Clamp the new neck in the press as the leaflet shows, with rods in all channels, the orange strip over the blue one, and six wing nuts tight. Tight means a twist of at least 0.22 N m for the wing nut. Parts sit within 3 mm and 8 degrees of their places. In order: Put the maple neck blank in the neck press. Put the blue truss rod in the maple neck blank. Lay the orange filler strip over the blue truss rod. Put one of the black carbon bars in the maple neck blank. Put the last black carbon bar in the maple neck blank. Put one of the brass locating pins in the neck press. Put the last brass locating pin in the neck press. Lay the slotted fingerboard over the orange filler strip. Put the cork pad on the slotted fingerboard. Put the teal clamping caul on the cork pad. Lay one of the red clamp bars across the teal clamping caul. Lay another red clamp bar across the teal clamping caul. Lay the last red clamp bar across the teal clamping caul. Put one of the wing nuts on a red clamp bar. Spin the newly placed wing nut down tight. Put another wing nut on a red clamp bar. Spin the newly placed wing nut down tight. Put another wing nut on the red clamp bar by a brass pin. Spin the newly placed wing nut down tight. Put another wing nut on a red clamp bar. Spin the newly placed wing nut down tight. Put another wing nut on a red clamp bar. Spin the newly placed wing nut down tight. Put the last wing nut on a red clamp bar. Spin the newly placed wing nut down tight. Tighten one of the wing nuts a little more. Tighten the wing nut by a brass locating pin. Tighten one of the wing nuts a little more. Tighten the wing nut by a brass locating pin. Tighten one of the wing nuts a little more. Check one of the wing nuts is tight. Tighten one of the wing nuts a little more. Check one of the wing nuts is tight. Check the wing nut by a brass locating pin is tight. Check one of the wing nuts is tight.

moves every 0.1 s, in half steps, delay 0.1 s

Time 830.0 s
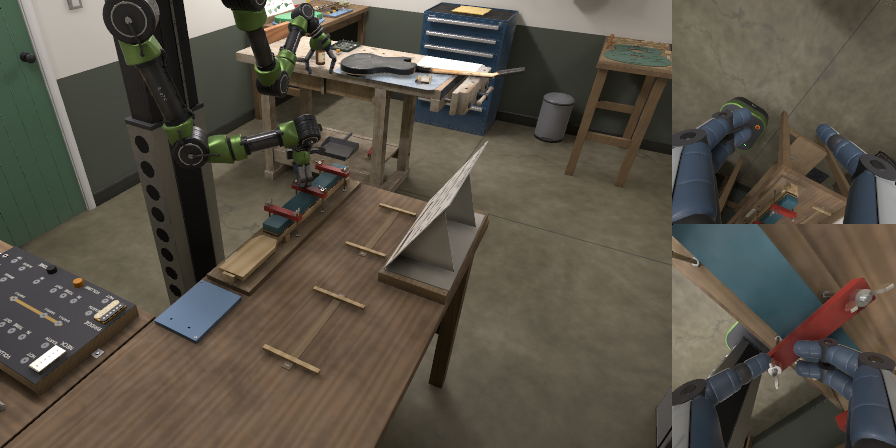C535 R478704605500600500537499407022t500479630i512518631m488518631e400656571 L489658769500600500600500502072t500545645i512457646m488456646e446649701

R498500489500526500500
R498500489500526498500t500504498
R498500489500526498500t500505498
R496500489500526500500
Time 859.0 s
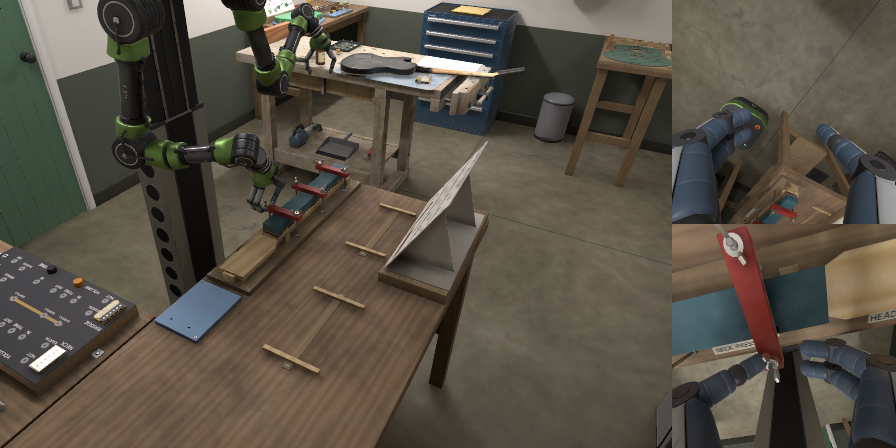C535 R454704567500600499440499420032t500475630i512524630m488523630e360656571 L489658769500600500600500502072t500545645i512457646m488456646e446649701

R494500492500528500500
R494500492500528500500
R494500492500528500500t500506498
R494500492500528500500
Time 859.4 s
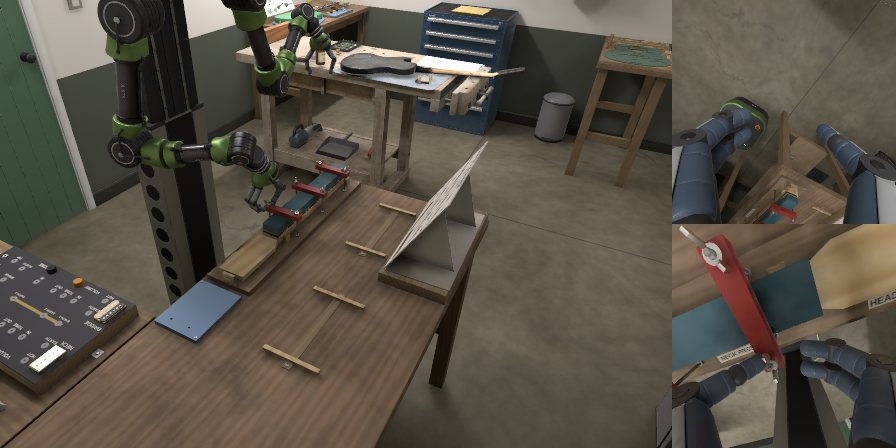C535 R453704567500600499428499430032t500474630i512524630m488523630e357655571 L489658769500600500600500502072t500545645i512457646m488456646e446649701

R492500492500528500500
R491500494500528498500
R491500494500528498500
R491500494500528500500
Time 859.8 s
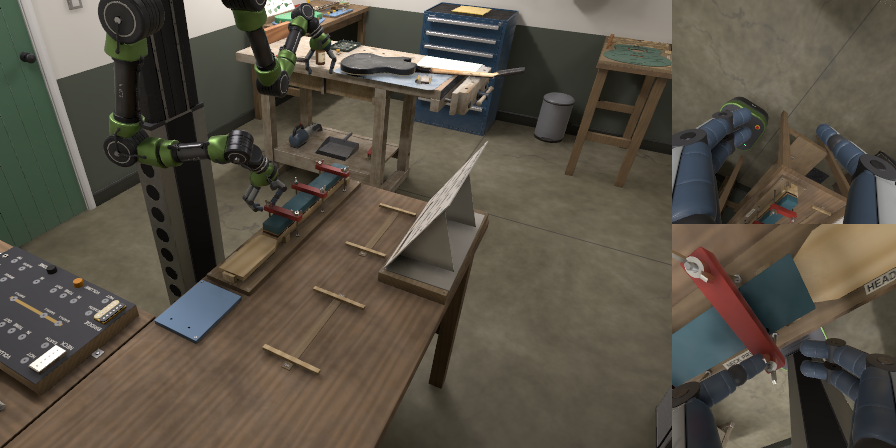C535 R453704567500600499419499442032t500474630i512524630m488523630e354655571 L489658769500600500600500502072t500545645i512457646m488456646e446649701

R491500494500528500500t500507498
R491500494500528500500
R489500493500528500500
R489500495500526500500
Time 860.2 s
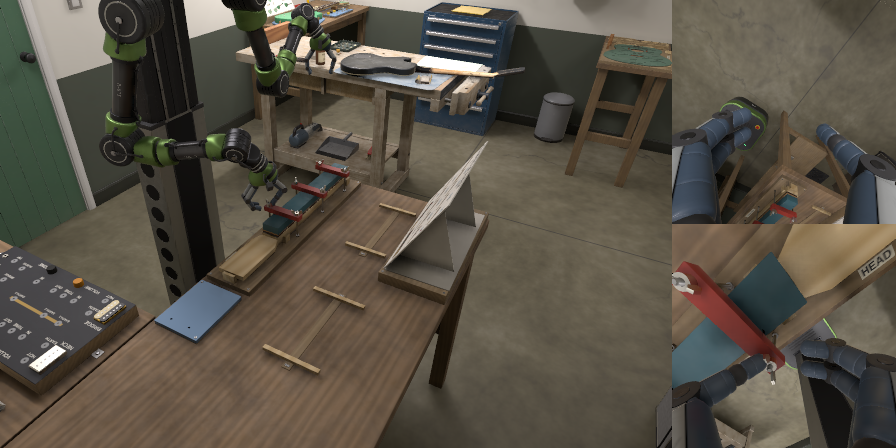C535 R452703567500600499410499455032t500474630i512524630m488523630e351654570 L489658769500600500600500502072t500545645i512457646m488456646e446649701

R489500495500526500500t500508497
R489502495500528500500
R488502497500528500500
R486502497500526500500t500508496
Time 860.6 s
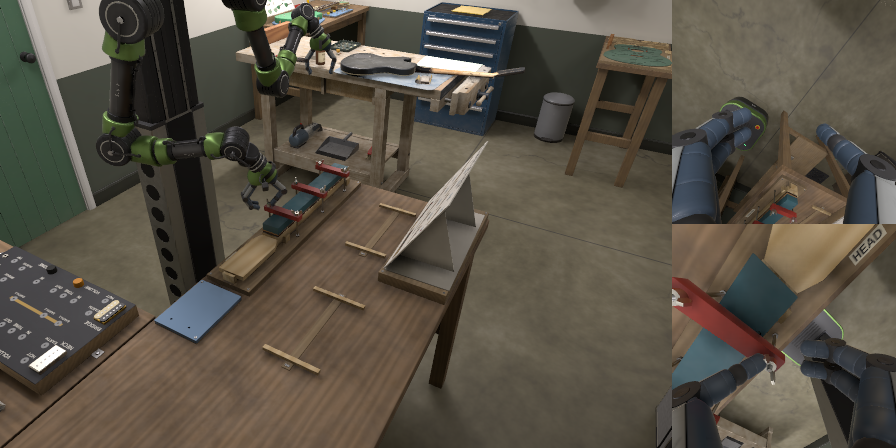C535 R451703568499600499405499469032t500474630i512524630m488523630e349653569 L489658769500600500600500502072t500545645i512457646m488456646e446649701

R488500497500520498500
R489500495t500508496
hold
Rt500509496
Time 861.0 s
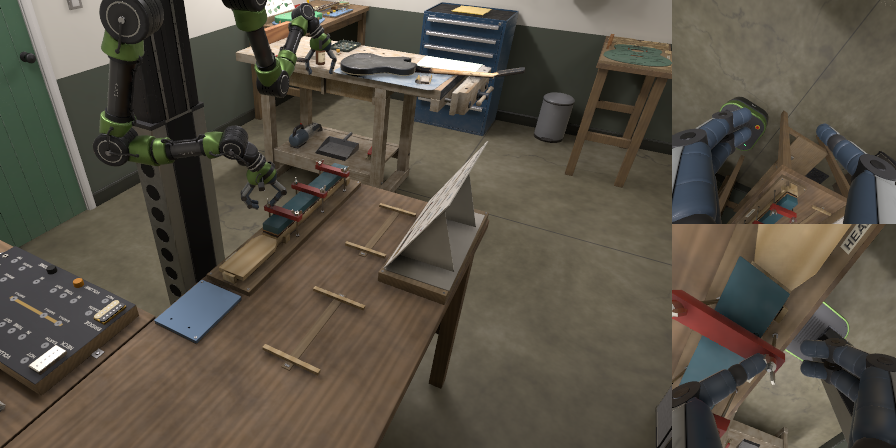C535 R451703568500600500402500479032t500474630i512524630m488523630e347653568 L489658769500600500600500502072t500545645i512457646m488456646e446649701

hold
hold
R497502495500498500500
R505500497500492500500
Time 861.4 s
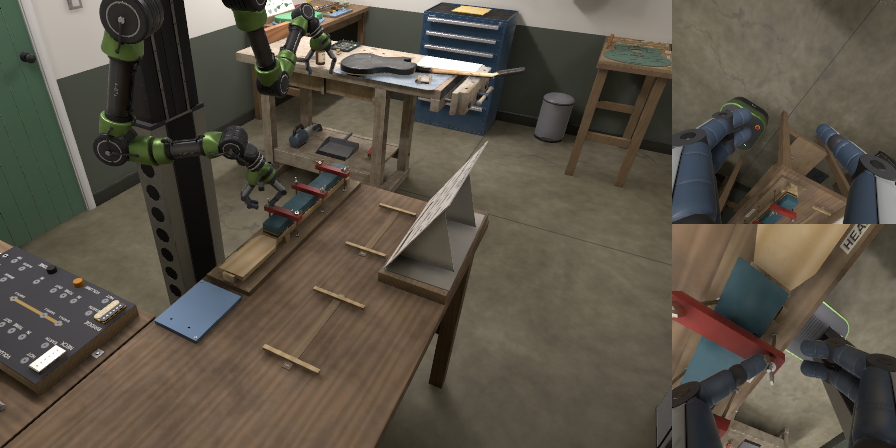C535 R451703568500600500402500479032t500475630i512524630m488523630e347653568 L489658769500600500600500502072t500545645i512457646m488456646e446649701

R507492497500488500500
R505482497500484500500t500508496
R503474497500482500500t500506497
R503472497500478500500t500504498
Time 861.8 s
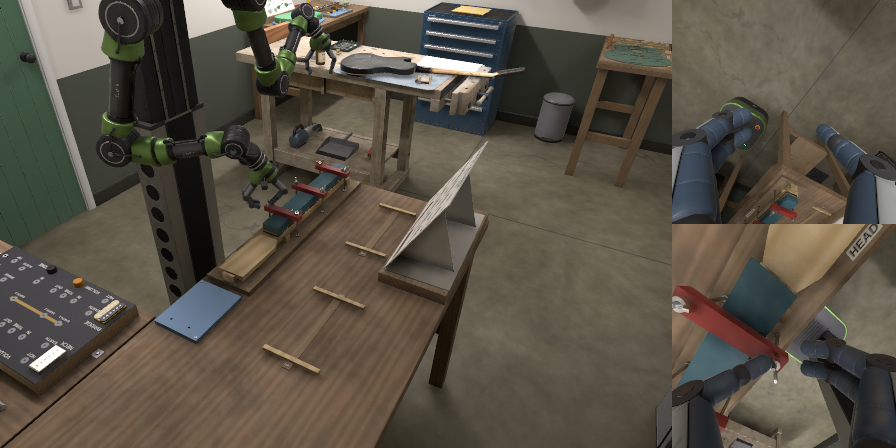C535 R452702568500600499404499473026t500480627i512524630m488523630e349653568 L489658769500600500600500502072t500545645i512457646m488456646e446649701

R507476495500470500500t500498501
R512482492500460500500t500494503
R519488488500454500500t500493503
R526492485500452500500
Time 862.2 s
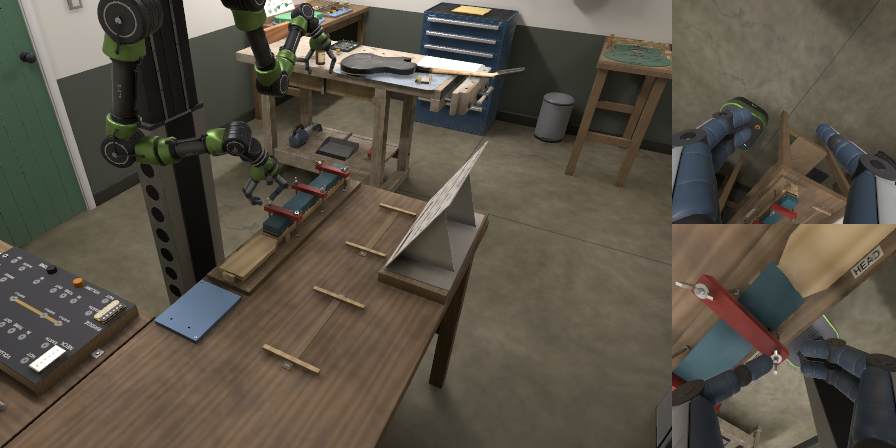C535 R454698567500600499411499455027t500480628i512524630m488523630e352654569 L489658769500600500600500502072t500545645i512457646m488456646e446649701

R533494483502452500500t500497501
R539496480502452500500
R544496477500452500500
R549496474500452500500
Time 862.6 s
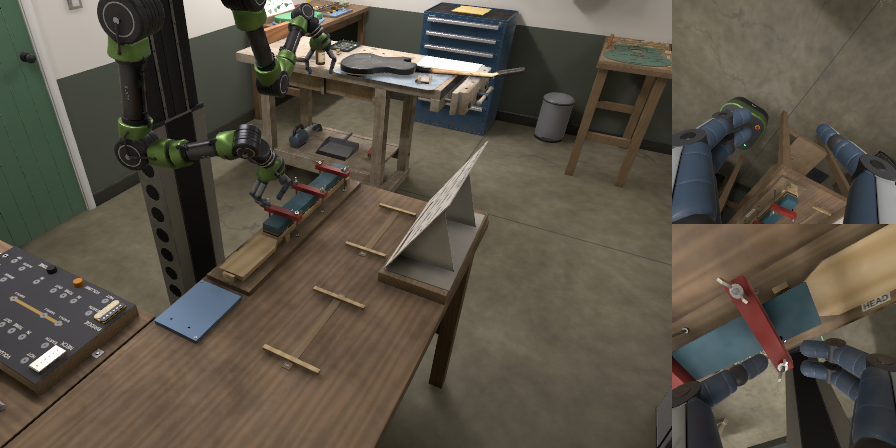C535 R460698564500600499426499432031t500476629i512524630m488523630e362656570 L489658769500600500600500502072t500545645i512457646m488456646e446649701

R553496475500454500500
R553498475500452500500
R552500477500452500500
R550502479500452500500
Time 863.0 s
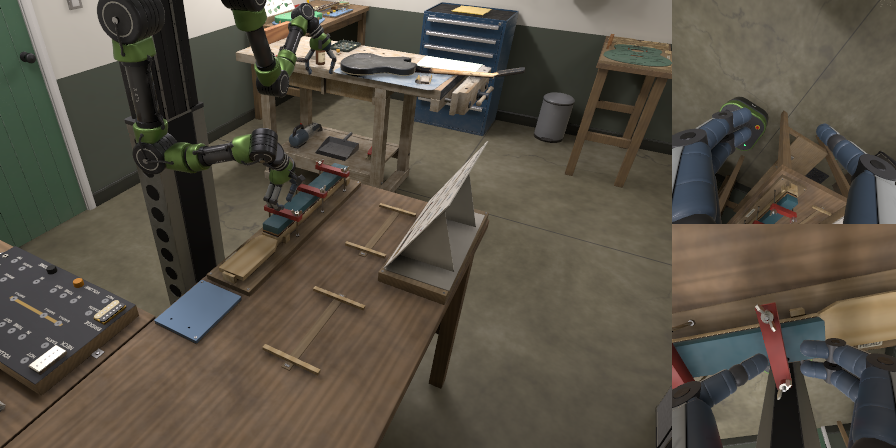C535 R468697561500600499448499415031t500476629i512524630m488523630e375658567 L489658769500600500600500502072t500545645i512457646m488456646e446649701

R547502482502452500500
R543502483502454500500
R538502486500454500500
R533504489500452500500
